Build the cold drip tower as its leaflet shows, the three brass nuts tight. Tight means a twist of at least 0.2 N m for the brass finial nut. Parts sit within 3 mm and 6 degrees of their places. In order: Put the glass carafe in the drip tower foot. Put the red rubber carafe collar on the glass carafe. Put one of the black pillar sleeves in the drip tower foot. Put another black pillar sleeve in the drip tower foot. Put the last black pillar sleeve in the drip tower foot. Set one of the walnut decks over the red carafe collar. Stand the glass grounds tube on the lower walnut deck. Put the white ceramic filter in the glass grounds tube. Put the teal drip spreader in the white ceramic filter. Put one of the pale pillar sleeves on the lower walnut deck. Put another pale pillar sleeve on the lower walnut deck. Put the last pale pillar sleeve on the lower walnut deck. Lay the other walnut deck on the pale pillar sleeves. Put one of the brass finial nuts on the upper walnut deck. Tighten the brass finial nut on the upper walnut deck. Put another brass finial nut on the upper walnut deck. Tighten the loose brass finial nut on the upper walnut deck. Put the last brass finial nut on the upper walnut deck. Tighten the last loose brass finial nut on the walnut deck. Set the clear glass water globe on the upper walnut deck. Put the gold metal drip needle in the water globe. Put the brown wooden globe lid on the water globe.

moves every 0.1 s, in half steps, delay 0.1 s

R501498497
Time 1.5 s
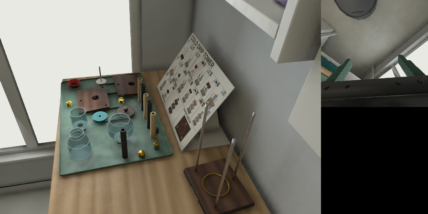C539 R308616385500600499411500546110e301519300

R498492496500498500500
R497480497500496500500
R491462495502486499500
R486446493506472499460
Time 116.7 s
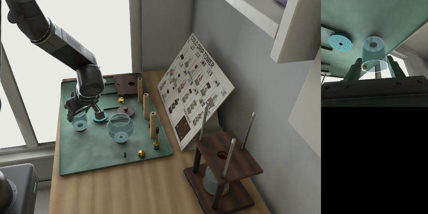C539 R428666442462587532436500423058e418531397

R498470496
R500446496500502500500
R504428494
R516416486499506498500
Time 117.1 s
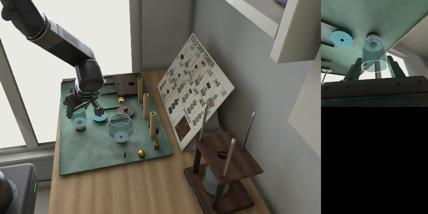C539 R428660441462587532436500423058e415528392

R529412478499514498500
R548408465498522496500
R561406452496530495500
R571412443497538497500
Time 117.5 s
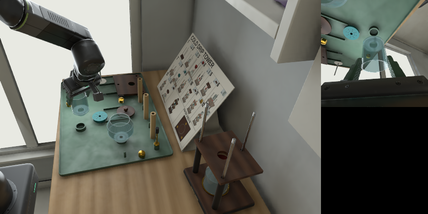C539 R434642437467588535428501430058e406520376

R576422441497546497500
R580432439497550497500
R583442435498552496500
R585452430499554498500
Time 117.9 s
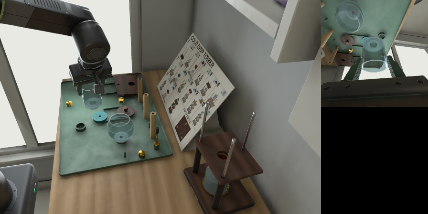C539 R451624424481589541410501457058e398516361

R587458427499556498500
R590462423500558500500
R593468420500558500500
R595472419498558501500
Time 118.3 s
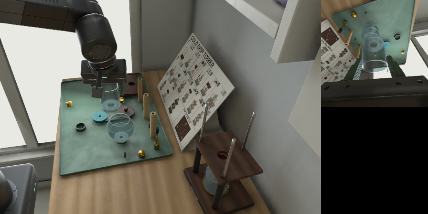C539 R469614409500589545400501497058e393515355

R596474422498560501500
R599476423500560500500
R598482422500560500500
R602488424500558500500
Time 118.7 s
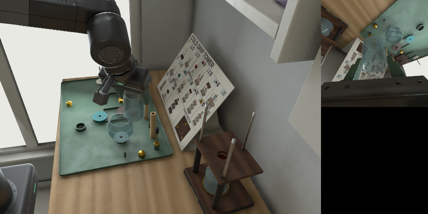C539 R490608392518590541408500540058e396515354

R607492431499558498500
R612500442501556497500
R615508453502552495500
R620520469502548495500
